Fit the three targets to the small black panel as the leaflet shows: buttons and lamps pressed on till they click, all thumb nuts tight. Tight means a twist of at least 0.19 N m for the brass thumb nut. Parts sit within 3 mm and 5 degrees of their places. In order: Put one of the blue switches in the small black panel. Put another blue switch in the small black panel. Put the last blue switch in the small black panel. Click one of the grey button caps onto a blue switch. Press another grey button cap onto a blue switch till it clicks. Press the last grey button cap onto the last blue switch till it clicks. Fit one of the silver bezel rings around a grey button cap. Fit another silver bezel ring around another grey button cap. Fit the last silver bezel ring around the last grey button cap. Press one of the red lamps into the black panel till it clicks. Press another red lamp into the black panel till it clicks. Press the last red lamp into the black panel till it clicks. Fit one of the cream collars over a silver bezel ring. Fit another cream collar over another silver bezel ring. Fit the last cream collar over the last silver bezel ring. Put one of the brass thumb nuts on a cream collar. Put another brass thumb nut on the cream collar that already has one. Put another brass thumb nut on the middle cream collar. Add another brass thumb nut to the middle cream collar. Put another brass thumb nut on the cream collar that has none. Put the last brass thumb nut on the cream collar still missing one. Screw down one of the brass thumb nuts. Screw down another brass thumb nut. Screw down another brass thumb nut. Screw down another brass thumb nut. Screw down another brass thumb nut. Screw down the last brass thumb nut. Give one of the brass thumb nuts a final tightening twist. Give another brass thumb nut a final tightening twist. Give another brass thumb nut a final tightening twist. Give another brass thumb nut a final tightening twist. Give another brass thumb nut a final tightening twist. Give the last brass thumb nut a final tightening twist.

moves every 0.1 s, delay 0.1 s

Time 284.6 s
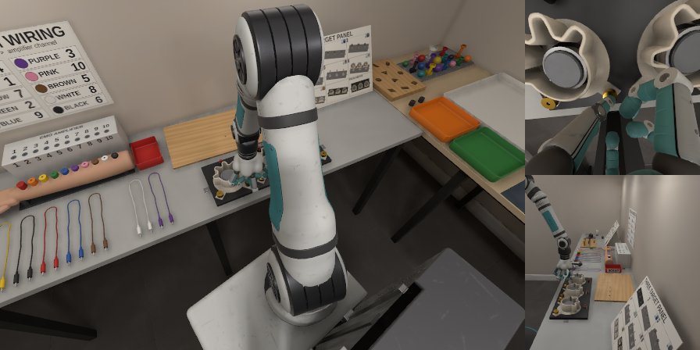C553 R489692388500600500594500466024t500494650i526491608m516522609r484522609l474492608e505545334 E463554

R501501503500448500500t500500499
R500501503500448500500t500501499
R500500503500447500500
R499500502500446500500t500503499
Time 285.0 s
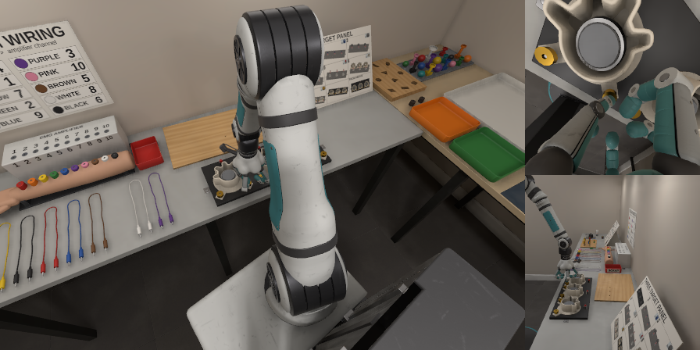C553 R489692390500600500594500533024t500494649i526491608m516522609r484522609l474492608e505545335 E463554

R499500502500447500500t500501500
R498500502500447500500t500502499
R497499501500446500500t500503499
R497499500500446500500t500503498
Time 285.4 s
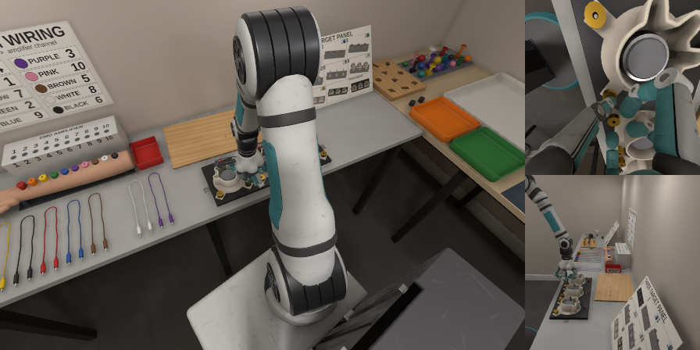C553 R487692391500600500532500595022t500497648i526491608m516522609r484522609l474492608e505546335 E463554

R497499500500447501500t500503499
R497499500500447501500t500502499
R497500499500446500500
R498500498500446500500
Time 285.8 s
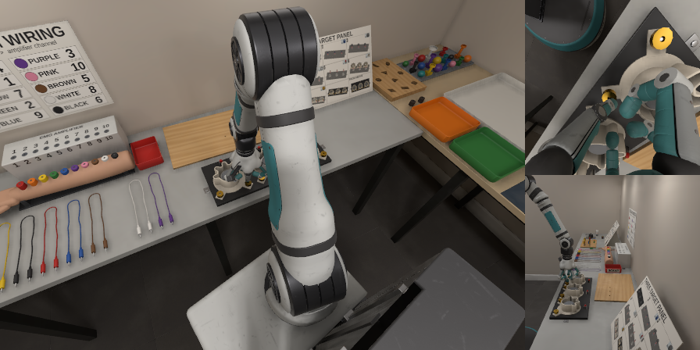C553 R486692391500600500464500593020t500500647i526491608m516522609r484522609l474492608e504546335 E463554

R498499497500447500500
R499499496500447500500
R499499496500447500500
R500499497500462500500
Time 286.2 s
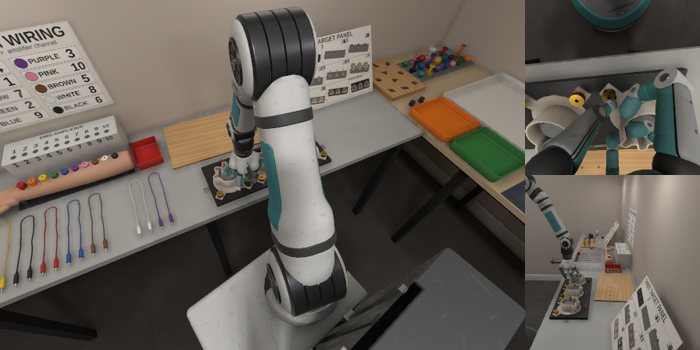C553 R485692390500600500408500539020t500500647i526491608m516522609r484522609l474492608e504546335 E463554

R500499498500484500500
hold
R501500499500500501500
R501500500
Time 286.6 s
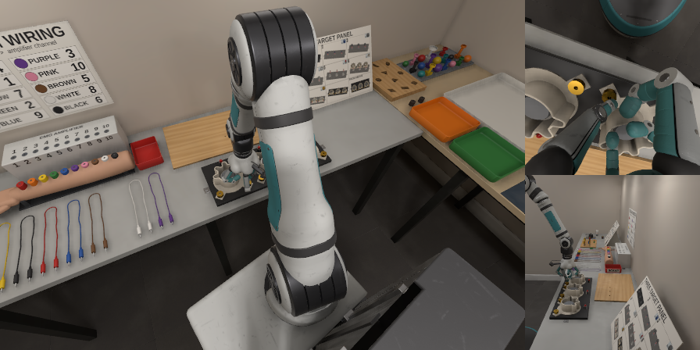C553 R485692389500600500401500515020t500500647i526491608m516522609r484522609l474492608e504546334 E463554

hold
R501499499500499500500
R501499498500484500500
R501499497501463500500
